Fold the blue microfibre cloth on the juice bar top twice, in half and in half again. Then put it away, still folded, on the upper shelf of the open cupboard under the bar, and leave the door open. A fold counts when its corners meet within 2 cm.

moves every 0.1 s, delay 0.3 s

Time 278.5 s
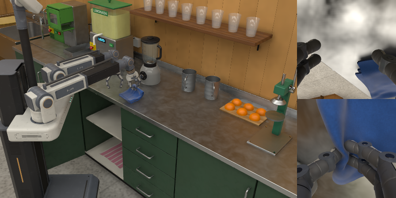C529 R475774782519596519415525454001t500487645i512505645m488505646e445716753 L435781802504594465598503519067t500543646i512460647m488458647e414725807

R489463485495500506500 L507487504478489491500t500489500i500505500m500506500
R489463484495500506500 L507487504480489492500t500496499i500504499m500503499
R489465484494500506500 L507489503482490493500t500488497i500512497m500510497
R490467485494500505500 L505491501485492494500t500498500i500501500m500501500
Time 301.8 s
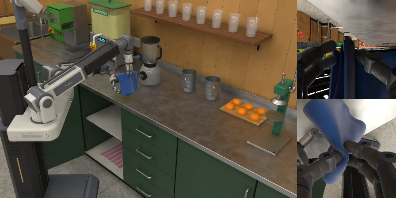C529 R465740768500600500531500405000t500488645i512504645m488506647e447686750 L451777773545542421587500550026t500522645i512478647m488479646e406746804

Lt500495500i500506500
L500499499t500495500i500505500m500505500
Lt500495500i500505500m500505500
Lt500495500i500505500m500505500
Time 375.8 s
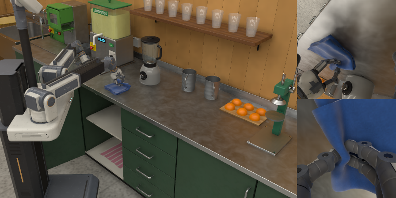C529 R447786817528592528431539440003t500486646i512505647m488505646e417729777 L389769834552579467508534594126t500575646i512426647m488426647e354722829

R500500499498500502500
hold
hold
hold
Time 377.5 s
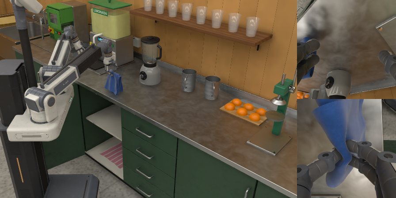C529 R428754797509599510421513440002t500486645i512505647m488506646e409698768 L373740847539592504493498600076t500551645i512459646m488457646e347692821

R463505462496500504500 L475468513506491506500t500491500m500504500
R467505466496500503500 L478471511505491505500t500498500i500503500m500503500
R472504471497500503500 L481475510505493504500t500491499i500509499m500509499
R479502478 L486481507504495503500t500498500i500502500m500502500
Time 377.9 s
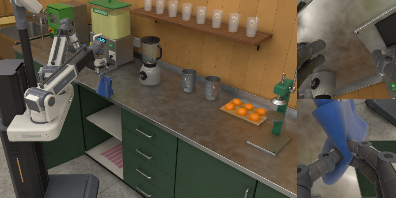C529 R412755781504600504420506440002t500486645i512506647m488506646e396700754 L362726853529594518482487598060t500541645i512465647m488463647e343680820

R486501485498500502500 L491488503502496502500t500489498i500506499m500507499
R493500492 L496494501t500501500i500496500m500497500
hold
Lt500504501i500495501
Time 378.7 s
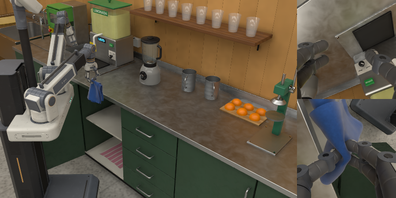C529 R400757769500600500420500440002t500487645i512506647m488506646e389701746 L354717858522594526472480594051t500535645i512467646m488467646e341673821

hold
hold
hold
hold
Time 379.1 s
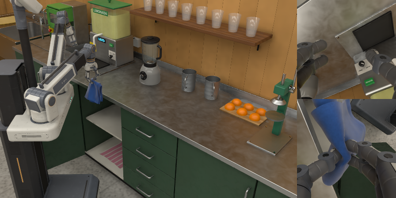C529 R400757769500600500420500440002t500487645i512506647m488506646e389701746 L354717857522594526472480594052t500536645i512466647m488466646e341673821

R500501499 L500501499
R500505499e500506499 L500505499e500506500
R500510499e501510500 L500509499e500511500
R500514499e500515499 L500513499e500515499
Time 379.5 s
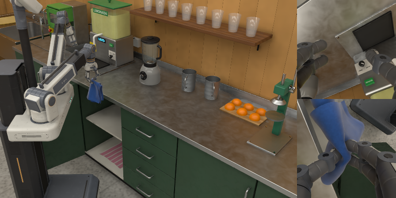C529 R400757769500600500420500440002t500487645i512506647m488506646e389702746 L354717857522594526472480594052t500536645i512466647m488466646e341673821

R500517499e500519499 L500517499e500519499
R500522499e500523499 L499522498e500524499
R500525499e500526499 L500525498e500527499
R500529499e500529499 L500529499e500529499
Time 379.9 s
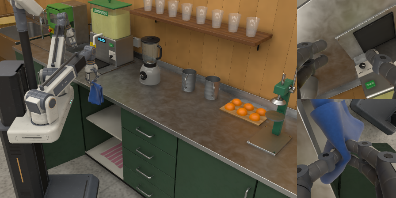C529 R400762769500600500420500440002t500487645i512506647m488506646e389708746 L354722857522594526472480594052t500536645i512466647m488466646e341680821

R500527499e500527499 L500527499e500528499
R500525499e500525499 L500524499e500525499
R500522498e500523499 L500522499e500523499
R500521498e500522499 L500521499e500523499
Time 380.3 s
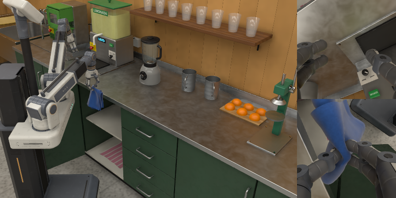C529 R400774769500600500420500440002t500487645i512506647m488506646e389720746 L354734857522594526472480594052t500536645i512466647m488466646e341691821

R500521499e500522499 L500521499e500522499
R500522499e500523500 L500521498e500523499
R500522499e500523500 L500521498e500523499
R500521499e500523500 L500521499e500523499
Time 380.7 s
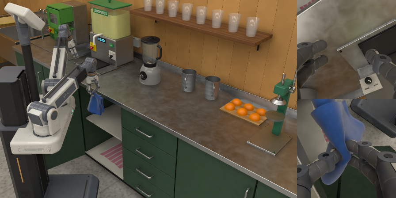C529 R400784769500600500420500440002t500487645i512506647m488506646e389730746 L354744857522594526472480594052t500536645i512466647m488466646e341701821

R500521499e500522500 L499522499e500523500
R500521499e500522499 L499522499e500523499
R500521499e500522499 L500521499e500522499
R500522499e500523500 L500521499e500523500
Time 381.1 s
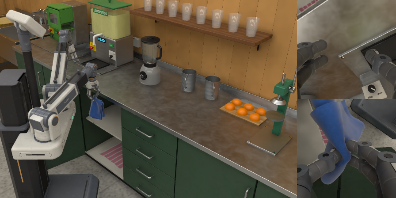C529 R400794769500600500420500440002t500487645i512506647m488506646e389740746 L354754857522594526472480594052t500536645i512466647m488466646e341711821

R500523499e500524500 L500522499e500523499
R500523499e500523500 L500522499e500523499
R500522499e500523500 L500522499e500523499
R500521499e500522500 L500521499e500523499
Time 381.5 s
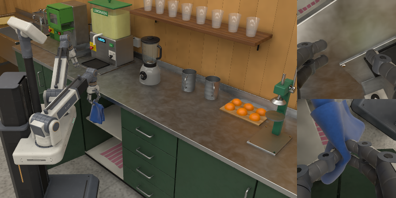C529 R400804769500600500420500440002t500487645i512506647m488506646e389750746 L354764857522594526472480594052t500536645i512466647m488466646e341721821

R500522499e500523500 L500521499e500523499
R500521499e500522500 L500520499e500522499
R500518499e500519500 L500518499e500520499
R500513499e500515500 L500513499e500515500
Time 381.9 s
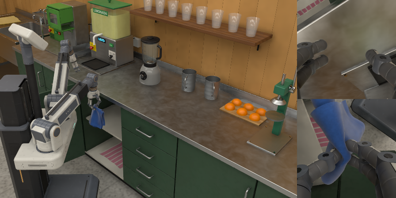C529 R400814769500600500420500440002t500487645i512506647m488506646e389759746 L354774857522594526472480594052t500536645i512466647m488466646e341731821

R500508500 L500508499
R500503500 L500503499
hold
hold
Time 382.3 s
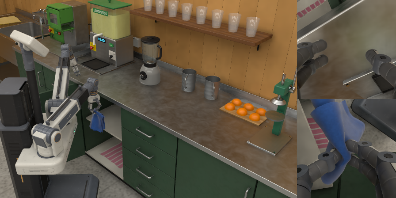C529 R400821769500600500420500440002t500487645i512506647m488506646e389766746 L354781857522594526472480594052t500536645i512466647m488466646e341737821

hold
hold
R499512499505500498500
R498525499510501495500
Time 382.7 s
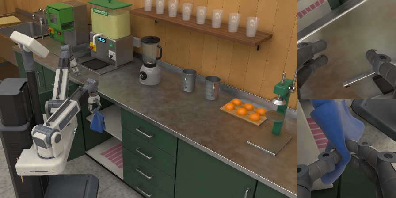C529 R400822769500600500420500440002t500487645i512506647m488506646e389766746 L354781857522594526472480594052t500536645i512466647m488466646e341738821

R497535499514501493500
R497539500516501493500
R499543502515501493500
R502546505513501493500
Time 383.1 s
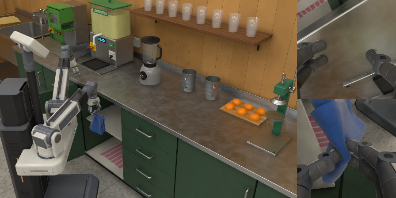C529 R400827769503600507420507440002t500486645i512506647m488506646e387771742 L354782857522594526472480594052t500536645i512466647m488466646e341738821

R505548508511502493500
R508550510510502493500
R510551511510502493500
R511550512510502494500
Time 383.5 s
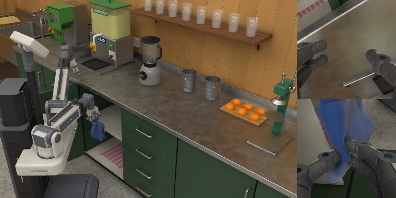C529 R400848771515595528421528445002t500486645i512505647m488506646e380793730 L354782857522594526472480594052t500536645i512466647m488466646e341738821

R513547514510501494500
R516543516509501493500
R520531520507501493500
R524518525504501493500
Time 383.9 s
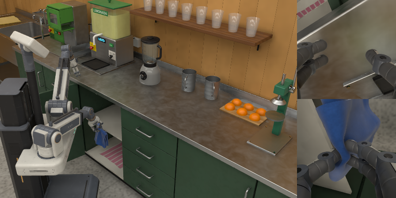C529 R404870777524588540423542452002t500486646i512505646m488506646e380812729 L354782857522594526472480594052t500536645i512466647m488466646e341738821

R527508528501501494500
R528503529501500494500
R528501528501500494500
R528501528501500494500
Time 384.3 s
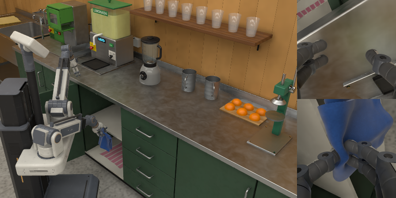C529 R412881785531583547427552456002t500486646i512505646m488505646e383822734 L354782857522594526472480594052t500536645i512466647m488466646e341738821

R528500529500500494500
R528500528500501494500
R527500528501501494500
R527501528501500495500
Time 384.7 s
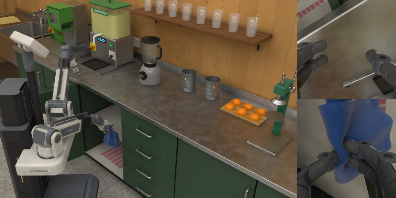C529 R424882797538580547431558457003t500485646i512505646m488505646e390825747 L354782857522594526472480594052t500536645i512466647m488466646e341738821

R525501526501500496500
R523500523
R522500522
R522501522
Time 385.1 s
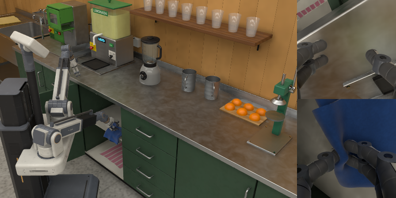C529 R437883811545576547436564457003t500485646i512505646m488505645e400829762 L354782857522594526472480594052t500536645i512466647m488466646e341738821

R521502521
R521501520
R518500518
R514500514
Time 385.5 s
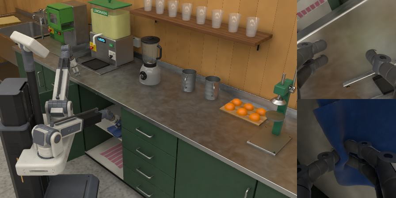C529 R447884821545575547437565457002t500485646i512505646m488505645e408831772 L354782857522594526472480594052t500536645i512466647m488466646e341738821

R508499508
hold
hold
R499499499
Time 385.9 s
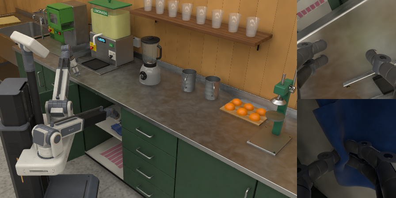C529 R454885828545575547437565457002t500485646i512505646m488505645e414831778 L354782857522594526472480594052t500536645i512466647m488466646e341738821

hold
hold
hold
hold
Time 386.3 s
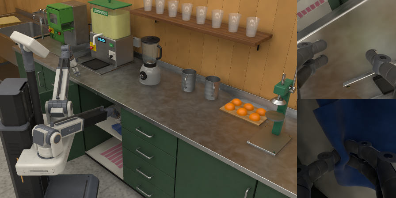C529 R454885828546575547437565458002t500485646i512505646m488505645e414831778 L354782857522594526472480594052t500536645i512466647m488466646e341738821

hold
R501496502t500520490i500486493m500489494
R502493503t500507496i500501498m500502499
R503491503t500491499i500517500m500518501
R503491502t500485499i500521500m500520501
R503492503501500500500t500483500i500524500m500523501
R502491501502500499500t500489500i500515500m500514500
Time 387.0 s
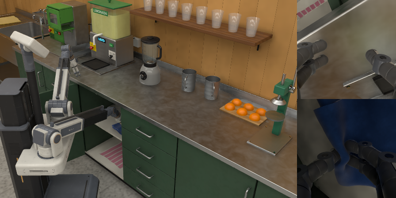C529 R455883829546575547437565458008t500484645i512509646m488510645e415830779 L354782857522594526472480594052t500536645i512466647m488466646e341738821

R495485494502500498500t500496500i500506500m500506500
R486479485503500497500
R479480477503500497500t500501500
R474484472502500498500
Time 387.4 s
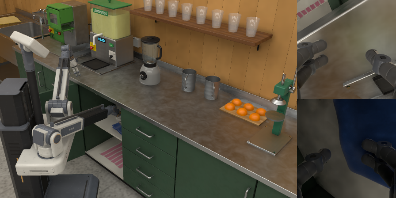C529 R455879829546574549438566459044t500469645i512530646m488530646e414827778 L354782857522594526472480594052t500536645i512466647m488466646e341738821

R469488466502500500500
R466492461502500502500
R464494459502500503500
R463494459
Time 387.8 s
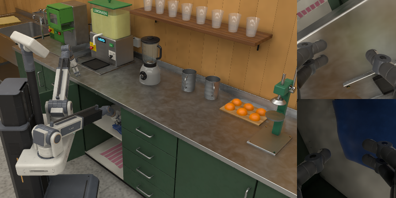C529 R444872818548571552440570461043t500469645i512529646m488530646e403822765 L354782857522594526472480594052t500536645i512466647m488466646e341738821

R463494459501500502500
R466494458501500503500
R473494459497498503500
R480494461492497503500
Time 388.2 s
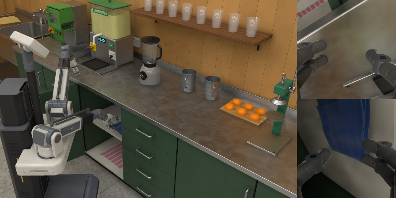C529 R430870803546571553438569463043t500470645i512529646m488530646e393820751 L354782857522594526472480594052t500536645i512466647m488466646e341738821

R487494463488496502500
R492495464485495502500
R496495467485495502500
R498495470486496502500
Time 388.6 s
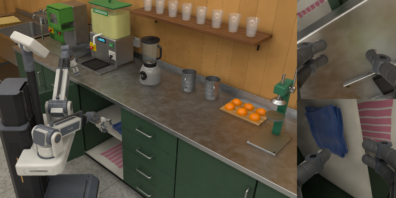C529 R419868786542576550436564457043t500470645i512529646m488530646e384816734 L354782857522594526472480594052t500536645i512466647m488466646e341738821

R498496477489497501500
R499497484492498501500
R500498492
hold
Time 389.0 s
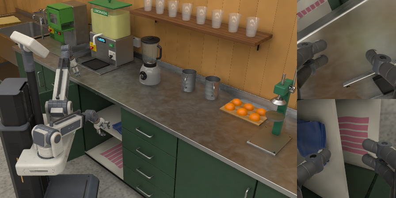C529 R418866772537586536438552441043t500470645i512529646m488529646e383809728 L354782857522594526472480594052t500536645i512466647m488466646e341738821

hold
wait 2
R505490505
R511482511
R514478514
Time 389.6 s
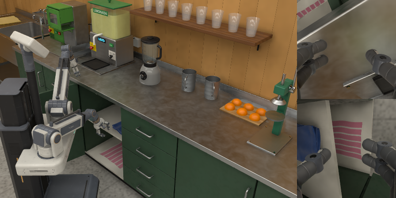C529 R417866769536588532439548437043t500470645i512529646m488529646e383808728 L354782857522594526472480594052t500536645i512466647m488466646e341738821

R514477514
R514477514
R513478513
R511482511
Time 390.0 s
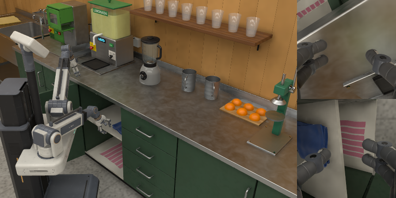C529 R422859774536588532439548437043t500470645i512529646m488529646e388801733 L354782857522594526472480594052t500536645i512466647m488466646e341738821

R508486508
R505492504
hold
hold
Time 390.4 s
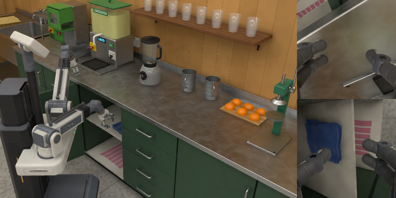C529 R427851779536588532439548437043t500470645i512529646m488529646e393796738 L354782857522594526472480594052t500536645i512466647m488466646e341738821

hold
R500504504504503502500t500491500i500509500m500509500
R500510510509508506500t500486500i500514500m500513500
R501518517514516510500
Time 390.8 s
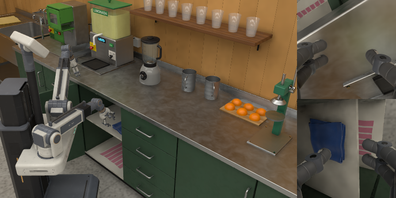C529 R428850780536588532439548438043t500470645i512529646m488529646e393795738 L354782857522594526472480594052t500536645i512466647m488466646e341738821

R502524524518523512500
R503529529520528515500i500503500
R505531531521530518500m500502500
R509530531520529519500
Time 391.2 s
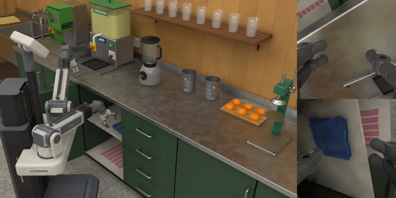C529 R428857787534585540421549462068t500457645i512542646m488541646e395802741 L354782857522594526472480594052t500536645i512466647m488466646e341738821

R513527530519528519500
R520522530516527518500
R525519531513527517500
R529517534511526516500
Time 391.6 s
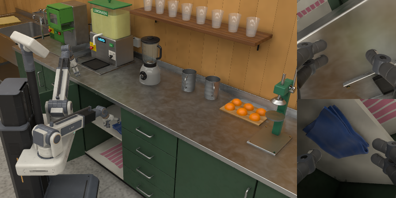C529 R432871801531581550405529512070t500456645i512543646m488543646e400815749 L354782857522594526472480594052t500536645i512466647m488466646e341738821

R531517535510525515500
R528515530508520512500
R522514523506515508500
R514514514504508504500
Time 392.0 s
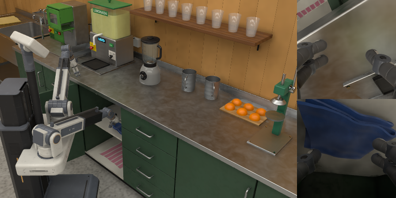C529 R442878814531579552412504547070t500456645i512543646m488543646e408822759 L354782857522594526472480594052t500536645i512466647m488466646e341738821

R508514508502504502500
R504512504
R503508502
R502504501
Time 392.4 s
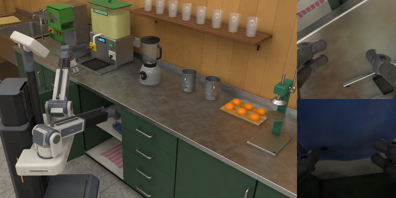C529 R450886823533579552423491563070t500456645i512543646m488543646e418830770 L354782857522594526472480594052t500536645i512466647m488466646e341738821

hold
hold
hold
Rt500500501
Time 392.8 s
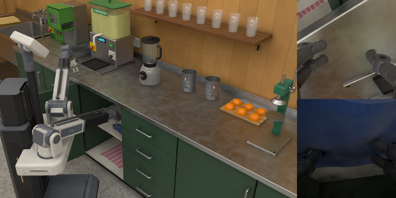C529 R451888824533579552423491563070t500456645i512543646m488543646e418832771 L354782857522594526472480594052t500536645i512466647m488466646e341738821

R500500499
R500500499501501500500
R500500499
R498501499
R496501498
R493500495500499501500i500500501
R490500491
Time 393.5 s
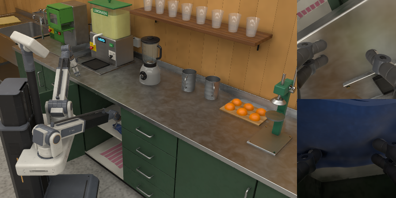C529 R451889824533579552423491563070t500456646i512543646m488543646e418833771 L354782857522594526472480594052t500536645i512466647m488466646e341738821

R486501488
R483501487500499500500
R481501485
R480501485500498500500i500501500
